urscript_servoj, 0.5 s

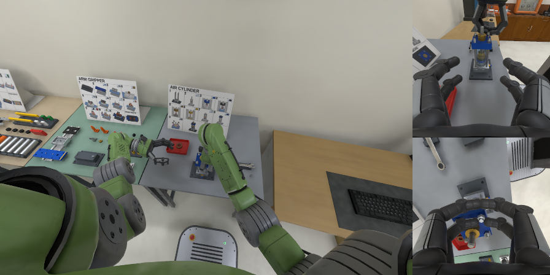R joints -34 -10 58 61 125 142 -6, 430 42 153, 0 0 -100, -97 26 0, 0, tips 18 -5 129, 18 4 129, -18 11 131, -18 -12 131. L joints 39 17 41 11 134 -165 41, 460 258 160, 0 -97 -26, -100 0 0, 72, tips 18 44 147, 18 -44 147, -18 -43 147, -18 44 146. Torso joints 818. Base. Camera 105 13 835, 58 8 -81, 14 -99 0
servoj([-0.5994, -0.1662, 1.0141, 1.0727, 2.1760, 2.4745, -0.1074]) # right
rq_move(255) # right
set_thumb([0.018, -0.005, 0.129]) # right
set_index([0.018, 0.004, 0.129]) # right
set_middle([-0.018, 0.011, 0.131]) # right
set_ring([-0.018, -0.012, 0.131]) # right
servoj([0.6731, 0.2999, 0.7218, 0.1914, 2.3457, -2.8801, 0.7238]) # left
rq_move(109) # left
set_thumb([0.018, 0.044, 0.147]) # left
set_index([0.018, -0.044, 0.147]) # left
set_middle([-0.018, -0.043, 0.147]) # left
set_ring([-0.018, 0.044, 0.146]) # left
set_torso([0.818])
set_base([0.000, 0.000, 0.0000])

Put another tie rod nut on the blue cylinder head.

servoj([-0.6225, -0.1273, 0.8997, 1.1838, 2.1155, 2.5502, 0.4561]) # right
set_thumb([0.018, 0.013, 0.114]) # right
set_index([0.018, -0.024, 0.105]) # right
set_middle([-0.018, -0.020, 0.105]) # right
set_ring([-0.018, 0.019, 0.105]) # right
servoj([0.6729, 0.3035, 0.7174, 0.1918, 2.3449, -2.8793, 0.7232]) # left
rq_move(110) # left
set_middle([-0.018, -0.044, 0.147]) # left
set_ring([-0.018, 0.044, 0.147]) # left
set_base([0.000, 0.000, 0.0002])
